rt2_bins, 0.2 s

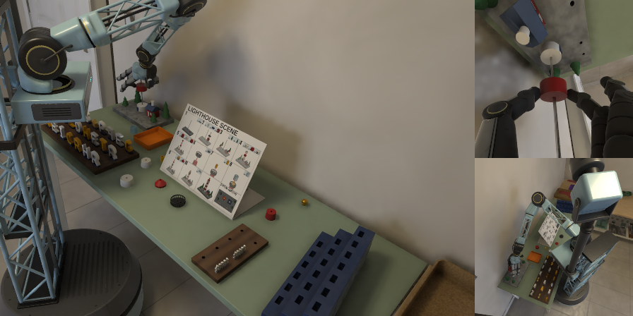R 366 592 164, -12 57 -81, -99 -7 10, 46, tips 0 -36 175, 30 94 176, 0 33 178, -30 108 170. Base. Camera 331 -1312 951, 24 81 -54, 97 -24 8

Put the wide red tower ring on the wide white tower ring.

0 128 128 98 128 128 128 202 128 128 128 128 128 128 128 128 128 128 128 128 128 128 128
